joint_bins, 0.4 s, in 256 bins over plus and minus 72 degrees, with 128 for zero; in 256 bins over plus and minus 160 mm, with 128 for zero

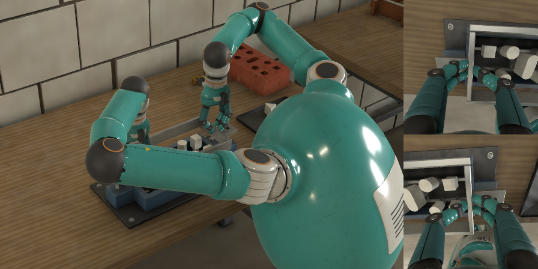R joints 114 58 -66 131 -73 92 34, 336 -82 973, 0 0 -100, -40 -91 0, 2, tips 0 -11 144, 12 8 146, -12 8 146. L joints 120 75 -81 120 -78 82 -42, 446 167 971, 10 -4 -99, -40 -91 0, 2, tips 0 10 144, 12 -10 146, -12 -10 146. Torso joints 413. Base. Camera -391 1312 2059, 39 -72 -58, -87 -49 2

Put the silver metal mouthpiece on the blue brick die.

128 128 127 129 127 128 129 0 128 128 128 128 128 128 128 128 128 127 128 128 129 127 127 128 0 128 128 128 128 128 128 128 128 128 128 128 128 128
